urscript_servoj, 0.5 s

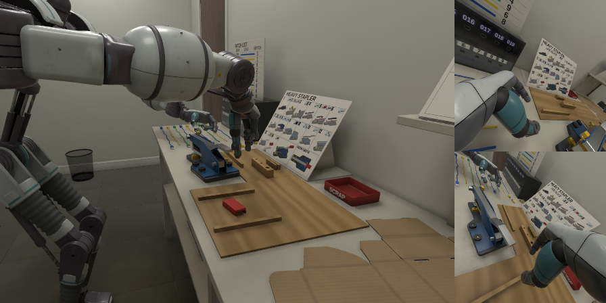R joints 94 70 -77 102 99 -51 -28, 696 -348 143, -1 0 -100, 61 79 0, 29, tips 21 24 154, 22 92 154, 9 54 93. L joints 59 70 -69 118 -13 -10 149, 626 165 83, 15 -88 -44, -98 -17 0, 34, tips 21 -20 153, 21 -95 154, 9 -55 93. Torso joints 468. Camera 534 -1143 385, 14 95 -30, 99 -14 0
servoj([1.6346, 1.2236, -1.3488, 1.7724, 1.7209, -0.8928, -0.4854]) # right
rq_move(193) # right
set_thumb([0.021, 0.024, 0.154]) # right
set_index([0.022, 0.092, 0.154]) # right
set_middle([0.009, 0.054, 0.093]) # right
servoj([1.0358, 1.2163, -1.1979, 2.0672, -0.2251, -0.1758, 2.5960]) # left
rq_move(181) # left
set_thumb([0.021, -0.020, 0.153]) # left
set_index([0.021, -0.095, 0.154]) # left
set_middle([0.009, -0.055, 0.093]) # left
set_torso([0.468])

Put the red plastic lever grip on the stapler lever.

servoj([1.5669, 1.3546, -1.3723, 1.8572, 1.5062, -0.7439, -0.1268]) # right
rq_move(194) # right
set_index([0.022, 0.091, 0.154]) # right
servoj([1.0365, 1.2160, -1.1987, 2.0668, -0.2247, -0.1763, 2.5956]) # left
set_index([0.021, -0.096, 0.154]) # left
